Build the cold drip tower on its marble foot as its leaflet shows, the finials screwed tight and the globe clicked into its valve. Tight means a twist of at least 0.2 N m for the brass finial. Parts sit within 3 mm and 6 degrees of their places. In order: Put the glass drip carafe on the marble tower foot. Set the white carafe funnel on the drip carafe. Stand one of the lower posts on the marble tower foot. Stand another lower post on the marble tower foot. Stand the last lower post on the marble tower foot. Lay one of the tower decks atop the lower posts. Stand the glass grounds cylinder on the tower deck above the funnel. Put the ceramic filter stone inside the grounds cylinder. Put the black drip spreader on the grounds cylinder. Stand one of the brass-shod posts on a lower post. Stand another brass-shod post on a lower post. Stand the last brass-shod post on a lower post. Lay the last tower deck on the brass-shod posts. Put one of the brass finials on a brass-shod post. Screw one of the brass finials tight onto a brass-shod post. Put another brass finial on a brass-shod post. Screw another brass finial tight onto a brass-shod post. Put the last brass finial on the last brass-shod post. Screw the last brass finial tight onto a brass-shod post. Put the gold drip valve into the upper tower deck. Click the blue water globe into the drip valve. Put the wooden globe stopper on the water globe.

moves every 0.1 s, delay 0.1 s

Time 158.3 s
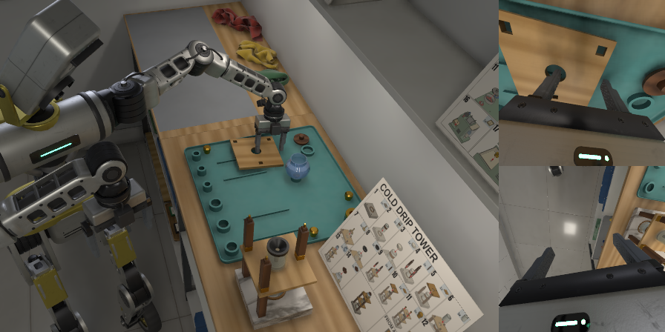C544 R439711417500600500578500563110e377680389 L525795581496599484597508524075e465705583

L500500500
L500500500500500501468
L500500500
hold
hold
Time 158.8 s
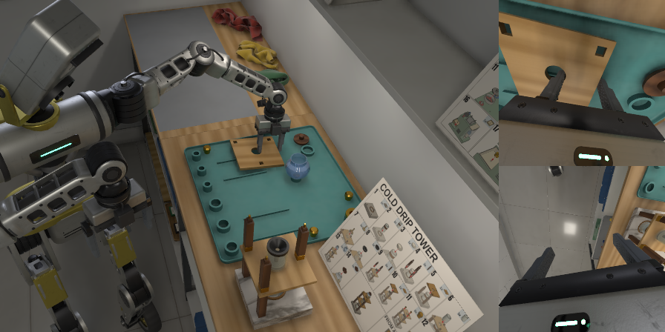C544 R439711417500600500578500563110e377680389 L525795581495599484597509524062e466706582

L499495500
L500486500
L500476500
L499469500
L499474500
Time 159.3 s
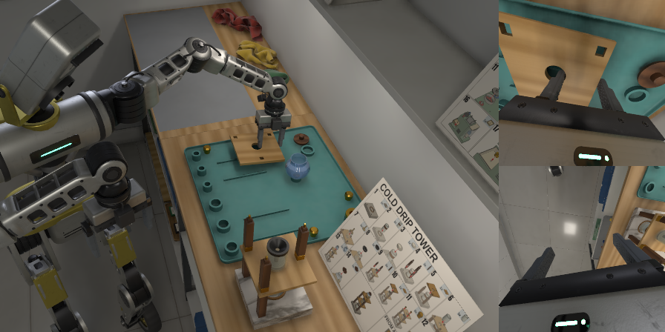C544 R439711417500600500578500563110e377680389 L525784581495599484597508524062e462702585

L500487500
hold
hold
hold
L500488499
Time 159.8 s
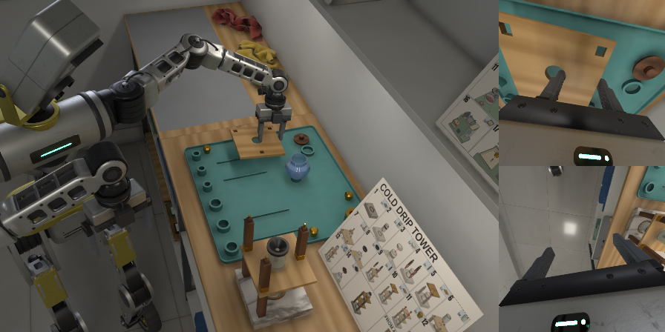C544 R439711417500600500578500563110e377680389 L525782581495599484597509524062e461701585

L501475496500498500500
L504463489500493500500
L507457480500488500500
L510459470500485500500
L513465463500484499500
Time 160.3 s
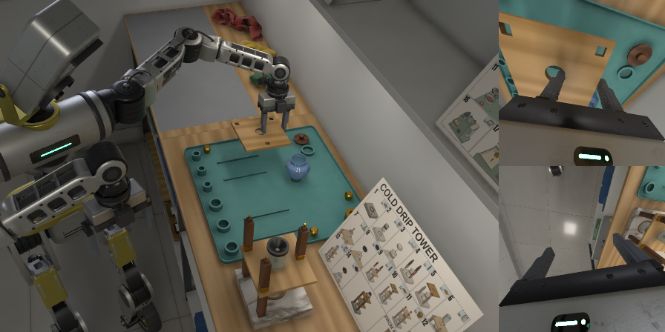C544 R439711417500600500578500563110e377680389 L528764573498599484592508539062e458695587

L515473457500484499500
L516478453500484500500
L517480452500484500500
L517481452500483499500
L515482452500483499500e522505486
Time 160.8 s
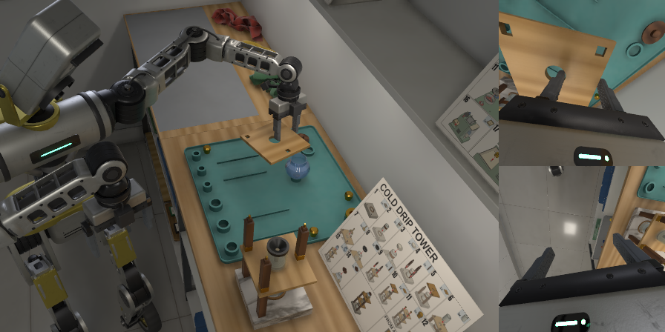C544 R439711417500600500578500563110e377680389 L537751548505599485576506565062e467694582

L513482451500484500500e523508484
L511481450500484500500
L508481450500484499500
L504481450501484499500
L501480450501484500500
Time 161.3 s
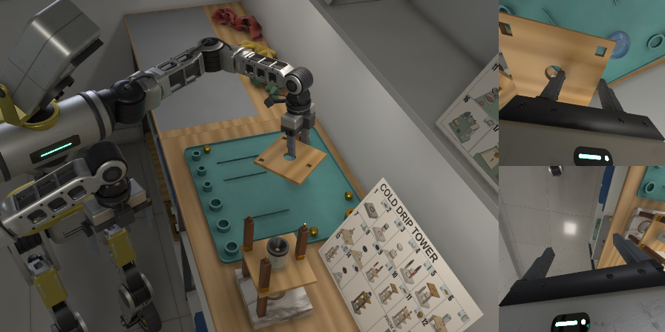C544 R439711417500600500578500563110e377680389 L542741521510599489553504585062e480697571

L498481450500484500500
L495481451500483500500
L492481451500483500500
L489481451500484500500
L486481452501484500500
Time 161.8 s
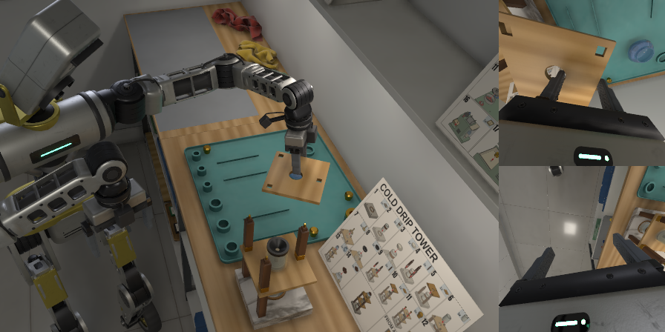C544 R439711417500600500578500563110e377680389 L537730492513599494521503598062e492700554

L483481453501484500500
Re500500500 L481482454500484500500e514496461
L480482454500484500500e511491459
L480482454500484500500e509486457
L480485454500484500500e506481458
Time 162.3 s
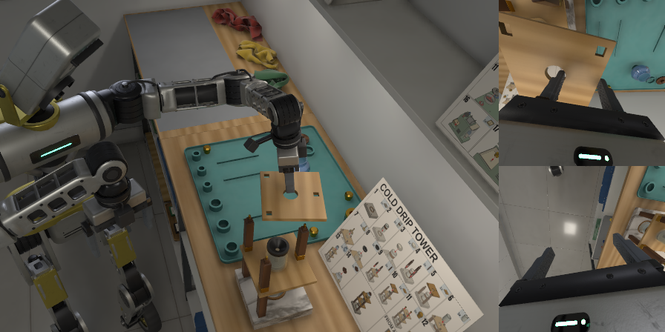C544 R439711417500600500578500563110e377680389 L527720466514599500491501600062e499697531

L479493454500484500500e502478462
L481503458500485500500e499479468
L488513473500488500500e499491480
L495519488500492500500
L499515497
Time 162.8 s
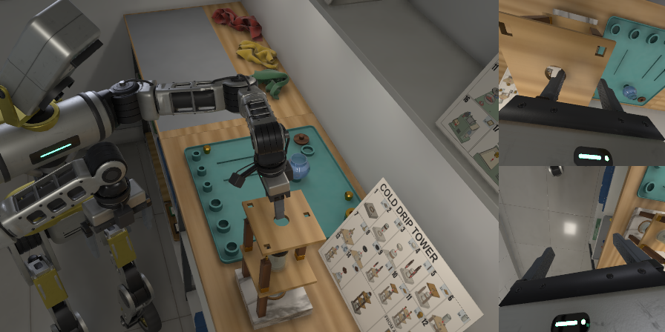C544 R439711417500600500578500563110e377680389 L520724451514599505470500595062e499691517

L500505500
L499499500499500500500
hold
L500500501
L500502501
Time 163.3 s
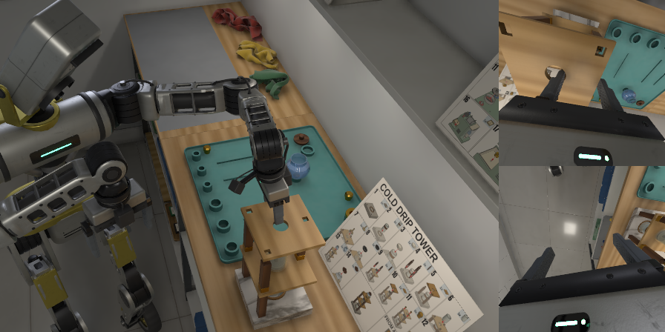C544 R439711417500600500578500563110e377680389 L520726451513599504469500595062e499691517

L500504500500501500500
L500505500
L500506500
L500506500
L500505500
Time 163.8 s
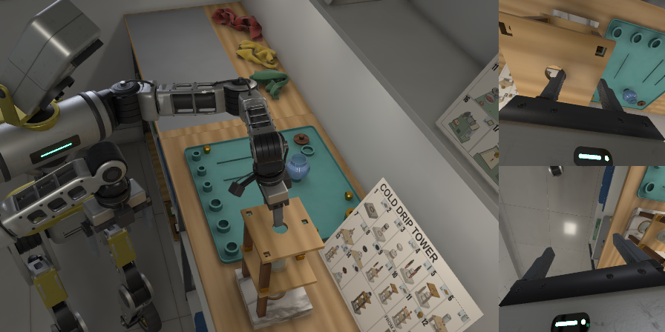C544 R439711417500600500578500563110e377680389 L520729451513599504470500595062e500693518

L500505500
L500505500
L500505500
L500505500
L500505500
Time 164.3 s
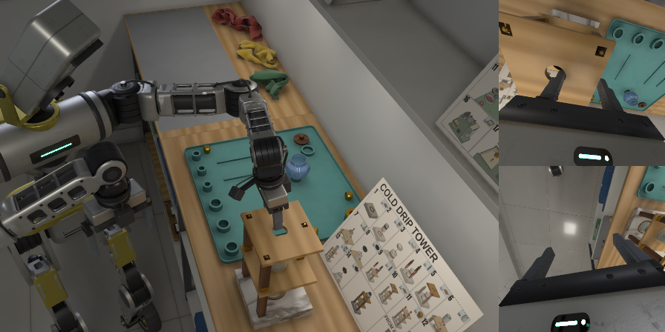C544 R439711417500600500578500563110e377680389 L520732451513599504470500595062e500694518

L500505500
L500503500
hold
hold
L500501500500500500514
L500501500500500500511
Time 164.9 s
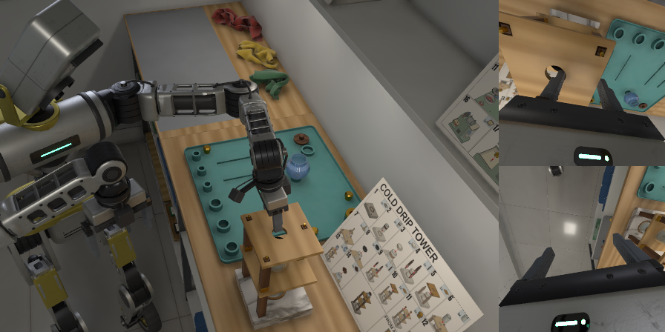C544 R439711417500600500578500563110e377680389 L520733451513599504470500595074e500694518

hold
hold
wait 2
L500491500
L500481500500499501500
L502475501499495502500
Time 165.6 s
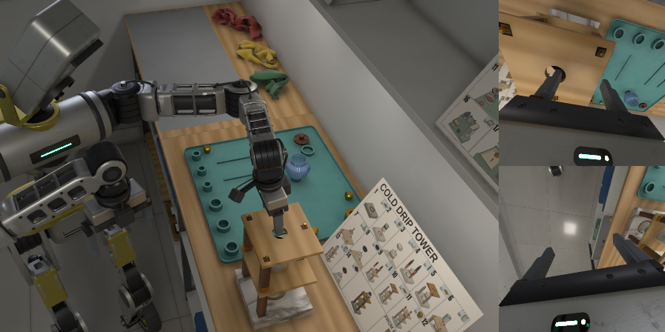C544 R439711417500600500578500563110e377680389 L520731452513599504470500595073e500693518

L506476504498489504500e498485499
L514484507498486506500e498485500
L521493510497484506500
L523503512497483506500
L524509512496483506471
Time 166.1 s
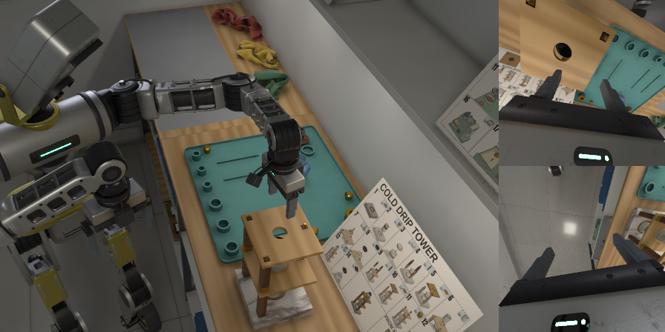C544 R439711417500600500578500563110e377680389 L527722455503600502449500586073e499689518

L523512512495483505500
L522512512495483505500
L521513513495484505500
L520514514495484504500
L519515516495483504500
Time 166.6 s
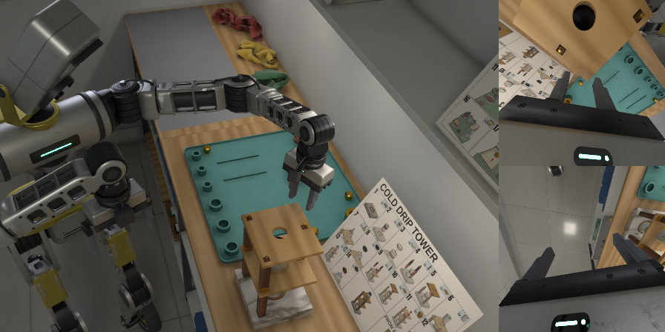C544 R439711417500600500578500563110e377680389 L540730462493599491422500563044e500693522

L517514517494483504500
L515514518494483503500
L514513520494483502500
L512513522493484502500
L510513522493484502500
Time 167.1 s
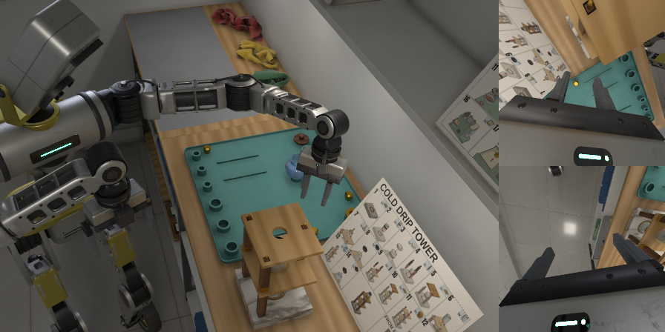C544 R439711417500600500578500563110e377680389 L548737473492597477406500535044e499698532

L509514522493483502500
L508515522493483502500
L508517521493483501500
L507519519493484500500
L506522516493484500500
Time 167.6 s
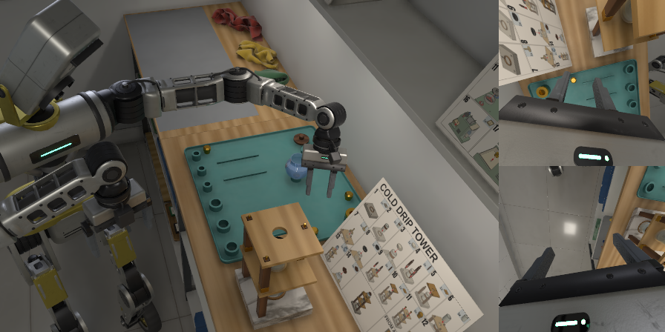C544 R439711417500600500578500563110e377680389 L553746484499593463400500504044e495701547

L506524513493483500500
L506526510493483499500
L505528508493484499500
L503533507494487499500
L502539505496490499500
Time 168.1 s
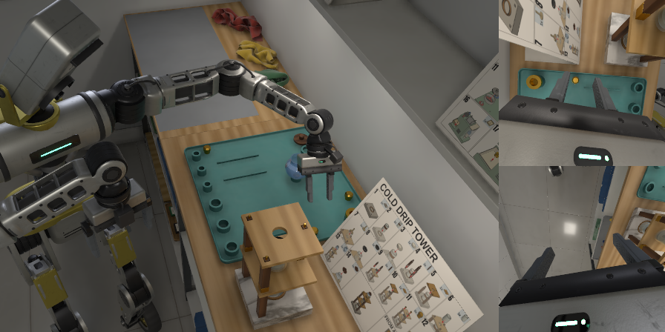C544 R439711417500600500578500563110e377680389 L555761490512588453403500475044e490703557

L502545502498494499500
L501548501
L500541500e505507490
L500529500
L500513500
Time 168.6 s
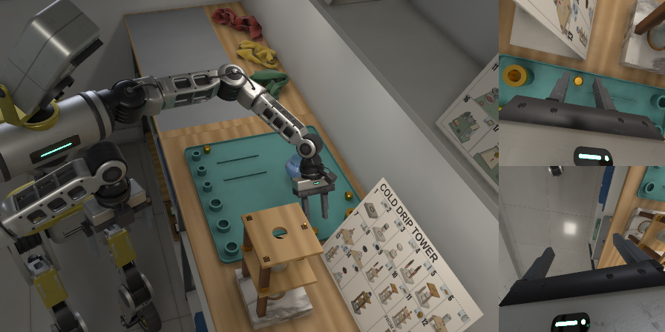C544 R439711417500600500578500563110e377680389 L556783490515587452405500470044e492707553

L499505501
hold
hold
L501507501
L501515502
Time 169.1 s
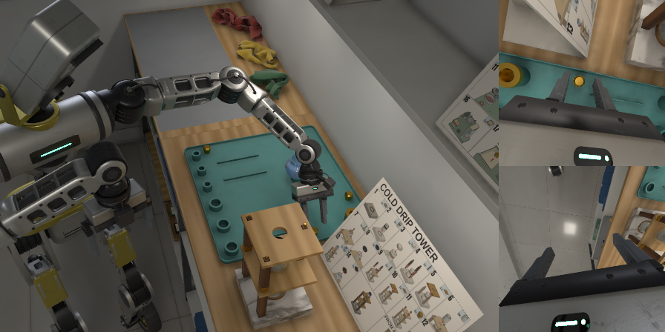C544 R439711417500600500578500563110e377680389 L556785491515587452405500470044e492708552

L500519502
L500518501
L500515500
L500511500
hold
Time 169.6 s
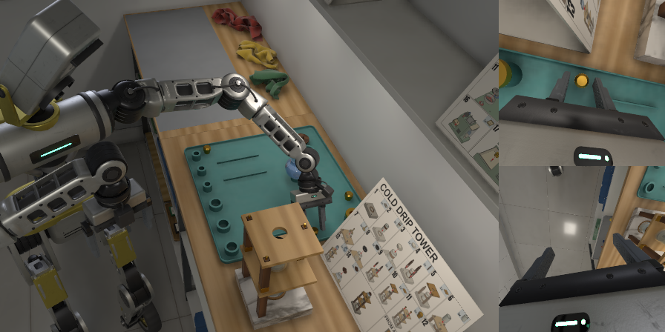C544 R439711417500600500578500563110e377680389 L556794491515587452405500470044e493712549

L500501500
hold
L500501500500501500476
hold
L500500500
hold
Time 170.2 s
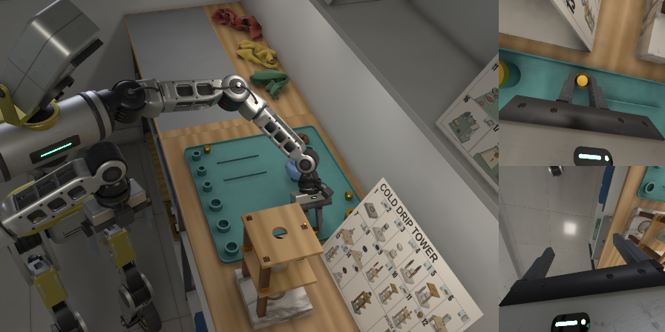C544 R439711417500600500578500563110e377680389 L556794491515587452404500470025e493712549

L500494500
L500485500500500500494
L500476500
L500469500
L500474500
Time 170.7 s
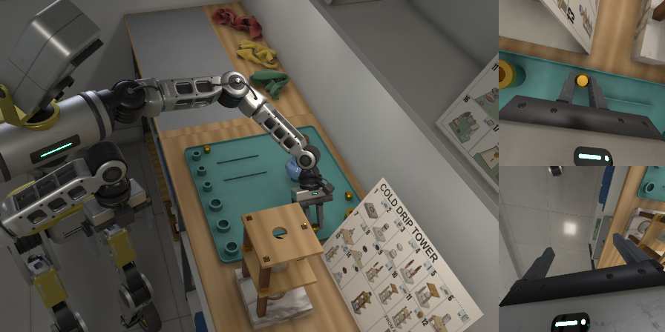C544 R439711417500600500578500563110e377680389 L556785491515587452404500470025e492708553

L500487500
hold
hold
hold
L500489500
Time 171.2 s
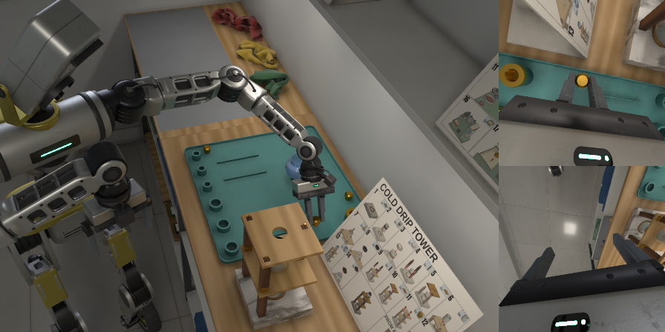C544 R439711417500600500578500563110e377680389 L556782491515587452404500471025e492707554

L500477498
L501464494500503500500
L501456488500507500500
L501455481500509500500
L502457474500509501500
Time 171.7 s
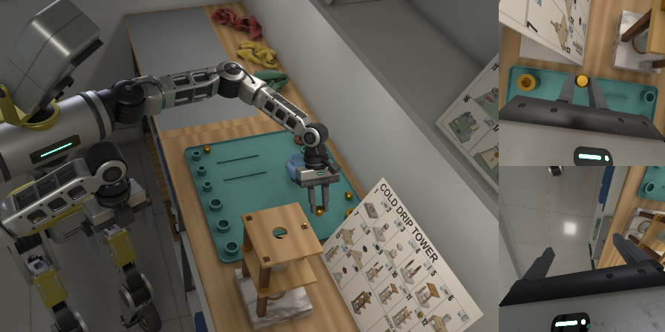C544 R439711417500600500578500563110e377680389 L556761485510587451402500480025e492704554

L503461468500509501500
L503464464500509500500e513494470
L500466462499509500500e512491469
L496466462499509500500
L489467464500510499500
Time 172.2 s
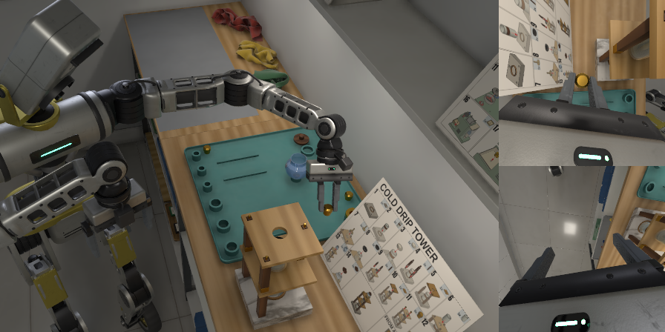C544 R439712417500600500578500563110e377680389 L556743467501586450400499496025e498701538

L484467466500509499500
L479467468500509500500
L475468470500509500500
L472469471500509500500
L472472474500509501500
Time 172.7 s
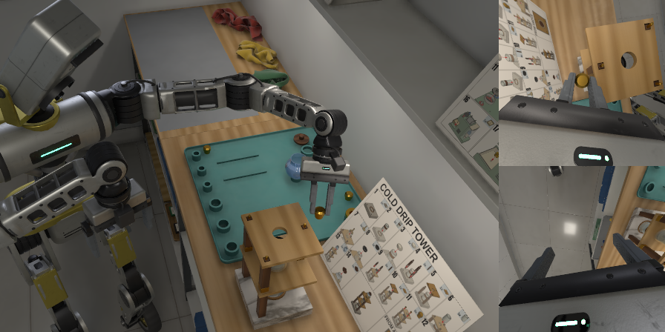C544 R439711417500600500578500563110e377680389 L543724448493587451401500515025e499696528

L479488481500507501500
L488504489499505500500e501499497
L495508496
hold
L500500500
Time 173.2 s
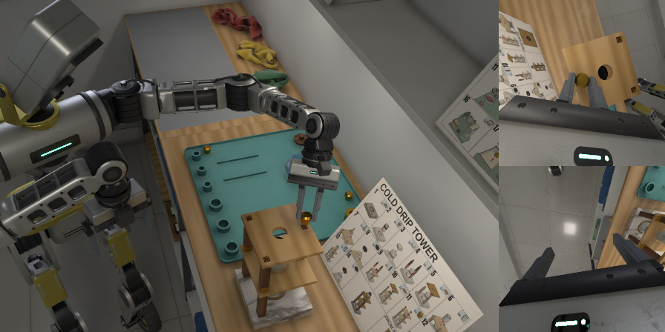C544 R439711417500600500578500563110e377680389 L538724444489586450402500521025e500695526

hold
L500500500
L500502501501500500500
L500505501
L500506501
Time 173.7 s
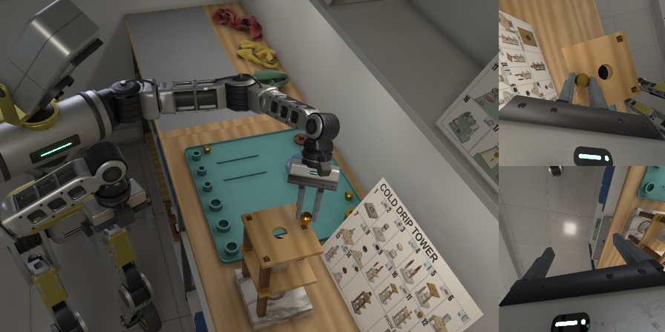C544 R439711417500600500578500563110e377680389 L538725444489587451402500521025e500695526

L500505501
L500504500
L500504499
L500504500
L500504500
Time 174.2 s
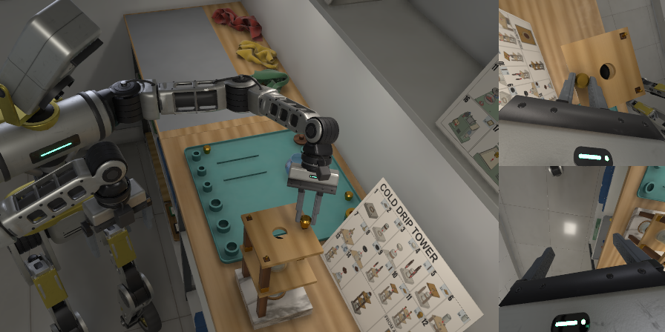C544 R439711417500600500578500563110e377680389 L538728444489587451402500521025e500696526

L500504500
L500504500
L500504500
L500505500
hold
hold
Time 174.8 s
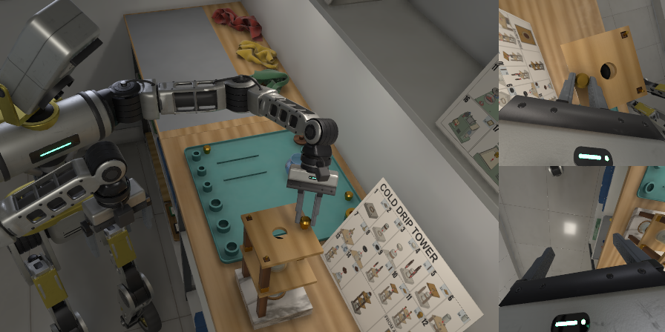C544 R439711417500600500578500563110e377680389 L538728445490586451402500521025e500696527

L501500500500500500500
hold
hold
hold
L500501500500500500515
L500501500500500500509
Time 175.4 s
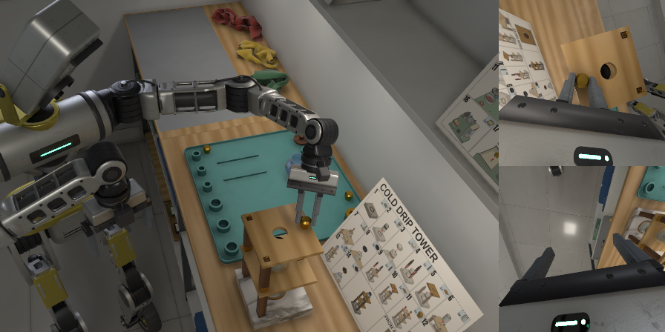C544 R439711417500600500578500563110e377680389 L538728445489586451402500521040e500697527

hold
hold
hold
L500501500503500499500
L499503499507500499500
L499503499510500498500
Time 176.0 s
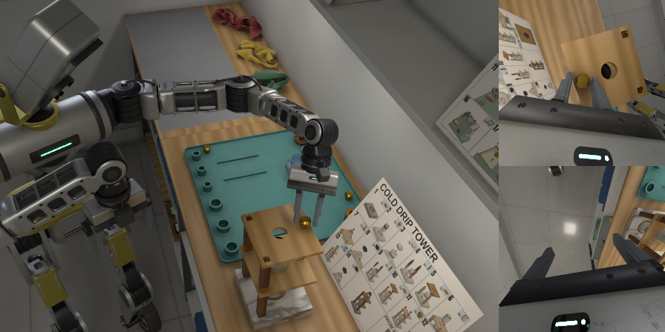C544 R439711417500600500578500563110e377680389 L538729445490588454402500521034e500696525

L500502500513500497500
L500500501516500497500
L500499501516500497500
L500499501516500496500
L501499501517500496500
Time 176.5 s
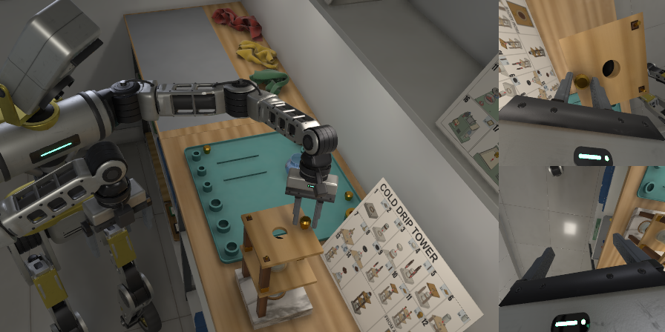C544 R439711417500600500578500563110e377680389 L538729445495597478402500521034e499691513

L500499501515500497500
L500499500513499498500
L500499501509487499500
L500500500504470499500
L500500500501471499500
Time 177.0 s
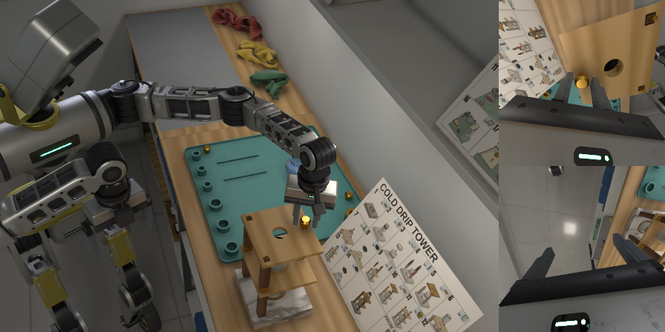C544 R439711417500600500578500563110e377680389 L538729445500600501400500507034e497688502

L500500500500487500500
hold
hold
L500500500499500500466
hold
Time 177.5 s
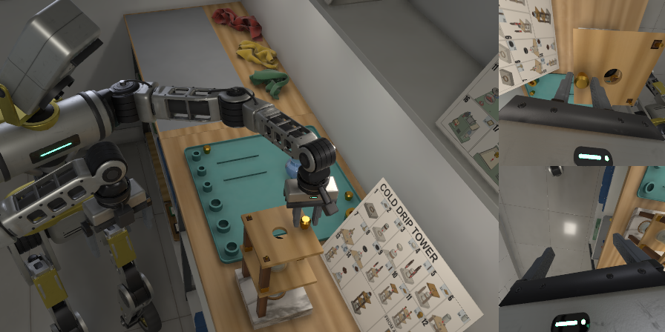C544 R439711417500600500578500563110e377680389 L538729445500600500401500487025e497688503

L500500500500500500500
hold
hold
L500502500
L500504500
L500505500
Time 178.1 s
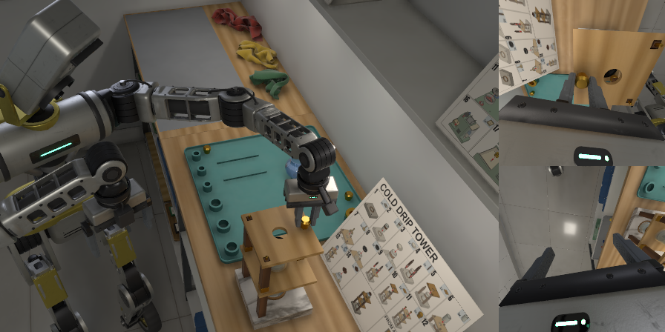C544 R439711417500600500578500563110e377680389 L538729445500600500401500487025e497689503

hold
hold
L501505500500521500500e501498500
L501505500500543500500e500499503
L501505500500552500500e501500501
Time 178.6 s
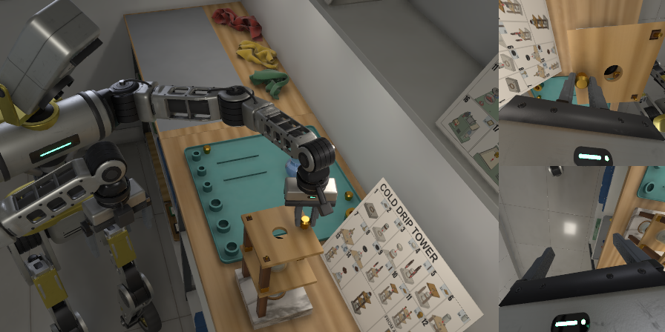C544 R439711417500600500578500563110e377680389 L538729445501600500404500527025e497688503

L501505500500552500500
L501505500500552500500
L501505500500553500500
L501505500500553500500
L501505500500553500500
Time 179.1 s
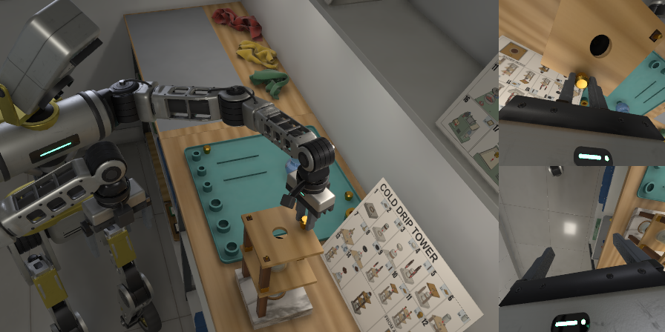C544 R439711417500600500578500563110e377680389 L538729445501600500459500591025e497689503

L501505500500552500500e501501501
L501505500500552500500e501500501
L501505500500553500500e501501501
L501505500500553500500e501501500
L500505499500553500500e500501501
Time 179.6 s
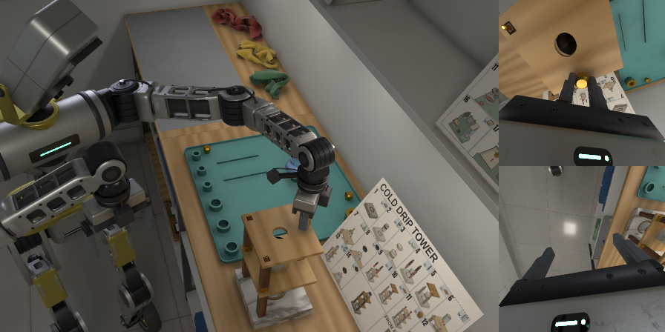C544 R439711417500600500578500563110e377680389 L538729445500600500560500580025e497688503

L500505499500552500500e500501502
L500505499500552500500
L501505500500553500500
L501505500500553500500
L500505499500553500500
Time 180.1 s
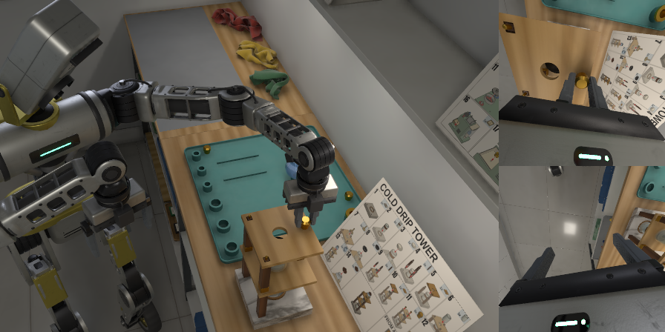C544 R439711417500600500578500563110e377680389 L538729445500600499600500505025e497689503

L500505499500553500500
L500505499500553500500e501501499
L500505499501552500500e499499501
L500505500500552500500
L500505500500553501500
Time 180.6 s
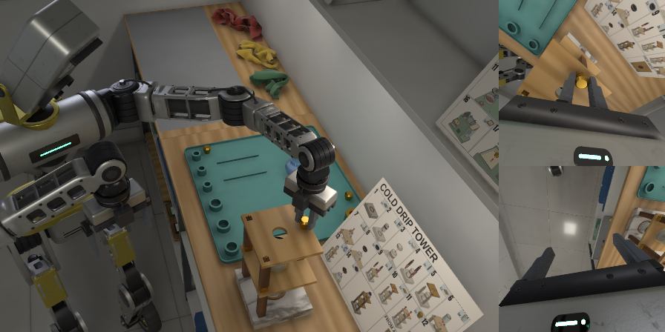C544 R439711417500600500578500563110e377680389 L538729445500600499552499415025e497689503

L501505500500553501500
L500505499501553500500
L500505500500553500500e500500502
L500506500500553500500e501499501
L500506500500549501500
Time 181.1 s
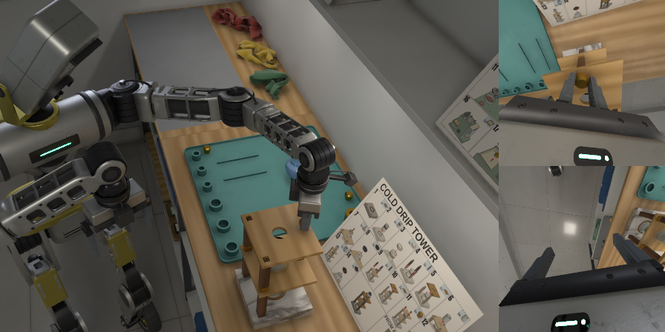C544 R439711417500600500578500563110e377680389 L538729445500600500459500409025e497688503

L500505500500531500500
hold
L501505500500502501500
hold
hold
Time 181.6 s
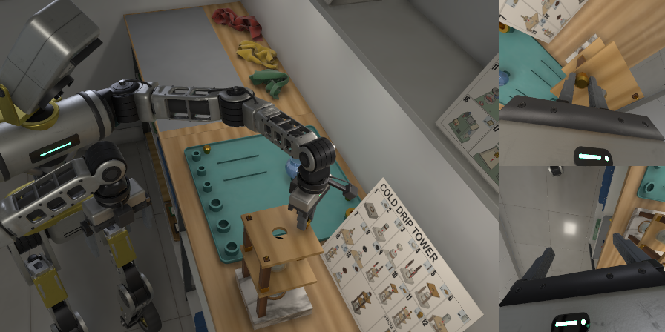C544 R439711417500600500578500563110e377680389 L538729445500600500444500417025e497689503

L501501500500500500500
hold
hold
hold
L500501500500500500514
L500501500500500500509
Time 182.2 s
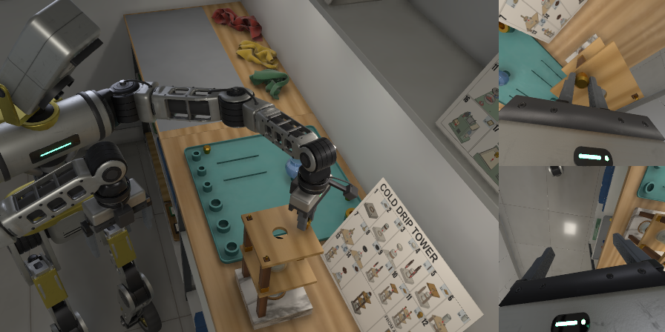C544 R439711417500600500578500563110e377680389 L538729445499600500444500417034e497689502

hold
hold
L500499500500499500500
L500501500500482500500
L500504500500460500500
